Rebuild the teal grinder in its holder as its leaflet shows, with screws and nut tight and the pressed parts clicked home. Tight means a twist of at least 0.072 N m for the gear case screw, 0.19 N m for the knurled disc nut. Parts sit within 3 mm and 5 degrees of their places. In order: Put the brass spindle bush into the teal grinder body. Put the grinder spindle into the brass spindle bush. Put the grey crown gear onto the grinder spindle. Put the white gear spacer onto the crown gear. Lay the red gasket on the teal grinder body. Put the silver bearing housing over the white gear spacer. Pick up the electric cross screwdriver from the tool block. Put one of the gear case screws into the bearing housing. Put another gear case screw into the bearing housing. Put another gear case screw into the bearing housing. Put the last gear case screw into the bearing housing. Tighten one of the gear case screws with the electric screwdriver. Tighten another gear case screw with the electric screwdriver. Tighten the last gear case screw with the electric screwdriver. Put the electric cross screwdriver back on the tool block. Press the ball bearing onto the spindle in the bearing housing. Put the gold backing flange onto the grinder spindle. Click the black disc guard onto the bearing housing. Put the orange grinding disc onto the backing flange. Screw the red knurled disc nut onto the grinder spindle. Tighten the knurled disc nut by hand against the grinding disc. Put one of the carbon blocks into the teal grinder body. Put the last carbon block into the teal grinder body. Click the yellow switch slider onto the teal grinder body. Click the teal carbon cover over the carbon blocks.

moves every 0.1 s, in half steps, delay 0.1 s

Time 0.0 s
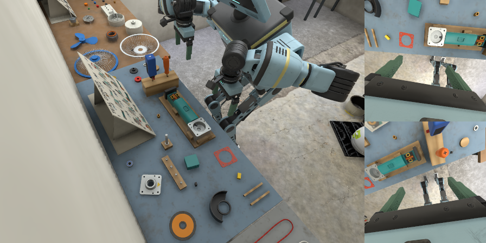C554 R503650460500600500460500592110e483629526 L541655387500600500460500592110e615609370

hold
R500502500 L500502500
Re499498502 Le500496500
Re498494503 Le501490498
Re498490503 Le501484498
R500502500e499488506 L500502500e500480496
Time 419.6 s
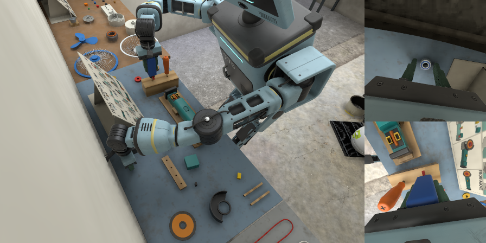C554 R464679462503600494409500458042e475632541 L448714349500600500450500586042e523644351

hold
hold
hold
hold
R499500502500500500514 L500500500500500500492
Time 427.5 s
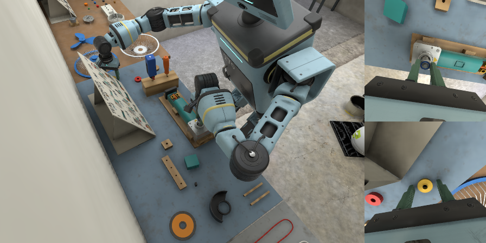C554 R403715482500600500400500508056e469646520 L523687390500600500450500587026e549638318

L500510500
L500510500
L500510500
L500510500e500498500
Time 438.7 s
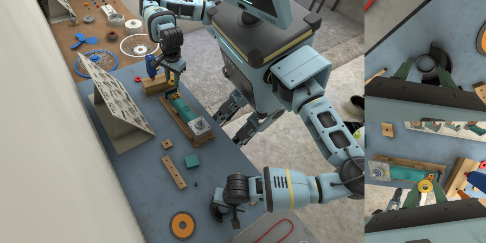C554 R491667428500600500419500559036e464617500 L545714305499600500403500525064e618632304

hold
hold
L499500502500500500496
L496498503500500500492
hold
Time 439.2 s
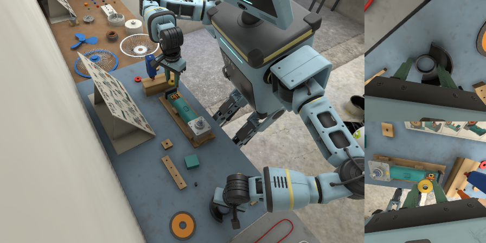C554 R491667428500600500419500559036e464617500 L545714305499600500403499525060e618632304

L499500502
L501502503500500500488
hold
L500500500
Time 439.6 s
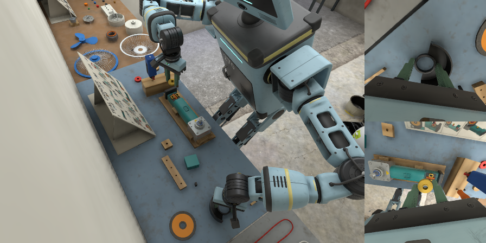C554 R491667428500600500419500559036e464617500 L545714306499600500403499525053e617633304

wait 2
L500496500
L499492502
L498482503
L498474508500502500500
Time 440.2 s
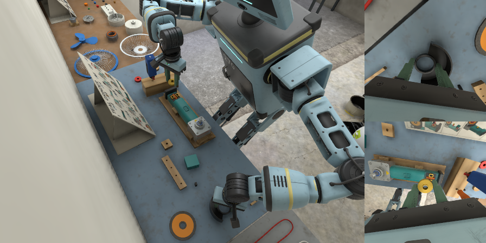C554 R491667428500600500419500559036e464617500 L545713306500600500403500525053e617632304

L495462518500506500500
L491454529500510500500
L488448542500514500500
L487448552501518498500e489490496
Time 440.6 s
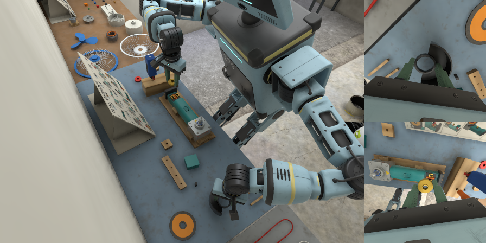C554 R491667428500600500419500559036e464617500 L543704311499600500405500530053e618631304

L485450563501522498500
L483450571502524501500
L485454576502526501500
L484454578500524500500
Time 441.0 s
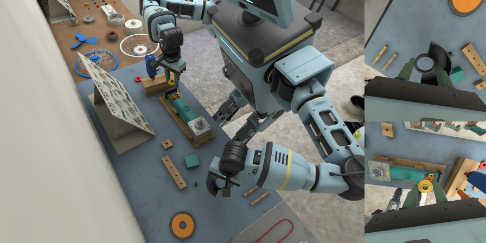C554 R491668428500600500419500559036e464617500 L540693325499600500411499546053e614630303

L483462580500524500500
L477470581500524500500e435500493
L477478581501524498500
L480478585501524498500
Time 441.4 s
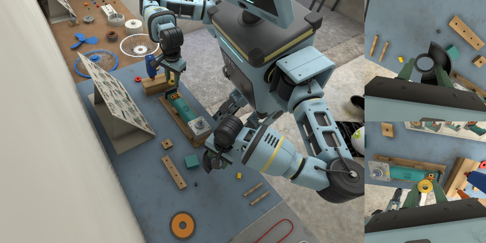C554 R491667428500600500419500559036e465617500 L536686342499600500421500561053e603631302

L482480586502524501500
L482478586502522501500
L482480582500520500500e408498513
L480484576500520500500
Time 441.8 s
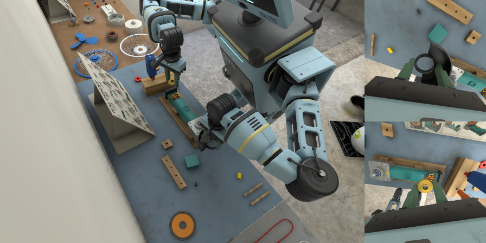C554 R491667428500600500419500559036e465617500 L532682358500600500431500573053e585632303

L479488573500518500500
L479490571502514501500
L482496565502510501500
L484500562502508501500e431498533
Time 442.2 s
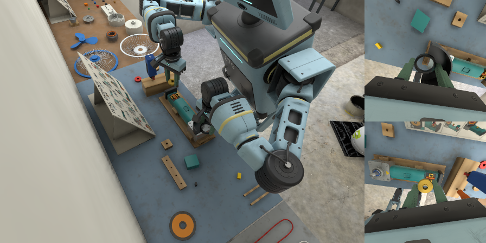C554 R491667428500600500419500559036e464617499 L527679376500600500442500582053e566632308

Re502492501 L484504557500508500500
L486506549500506500500
L488512537502504501500
L494522527503504499500
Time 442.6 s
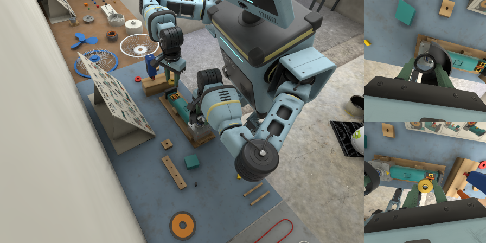C554 R491667428500600500419500559036e465616500 L524679387500600500446500584053e552631315

L497524514
L499526506
L501526503
L502522501
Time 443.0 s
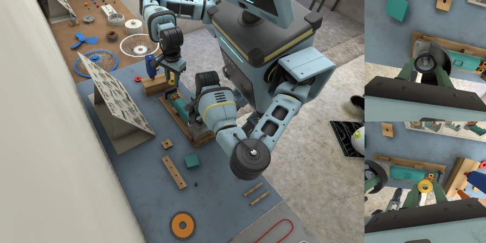C554 R491667428500600500419500559036e465616500 L523686391500600501448499585053e549635318

L500516500
L498510499
hold
hold
